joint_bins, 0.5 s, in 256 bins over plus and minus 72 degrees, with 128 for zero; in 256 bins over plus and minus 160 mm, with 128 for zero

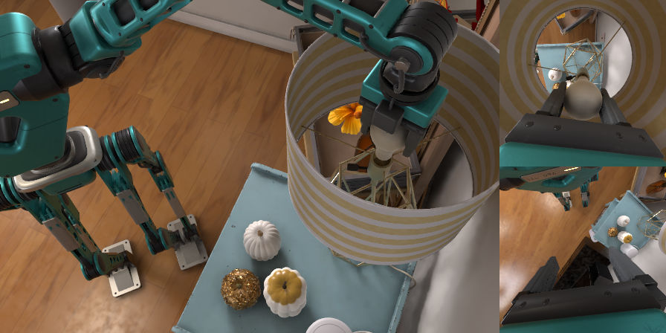R joints 156 1 -102 70 -24 105 -110, 280 47 1356, 0 0 -100, 0 100 0, 94. L joints -27 138 -14 51 -28 88 89, 406 606 1181, 0 0 -100, 84 54 0, 59. Torso joints 226. Camera 684 348 1809, -44 7 -89, 35 93 -10

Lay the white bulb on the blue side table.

128 128 128 128 128 128 128 255 129 133 132 104 133 152 121 149 128
